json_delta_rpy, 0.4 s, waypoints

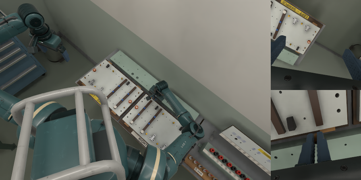R 493 -164 56, 1 0 -100, 32 95 0, 7. L 339 362 444, 0 0 -100, 0 100 0, 110. Base. Camera 67 -99 1047, 40 8 -91, 39 -92 9

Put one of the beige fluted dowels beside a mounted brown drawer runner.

{"right": {"position": {"x": -6.2, "y": 59.8, "z": -9.7}, "rotation": {"roll": 0.4, "pitch": -0.1, "yaw": 0.0}, "grip": 0.00}, "base": {"forward": 0.0, "left": 0.2, "turn_left": 0.0}}
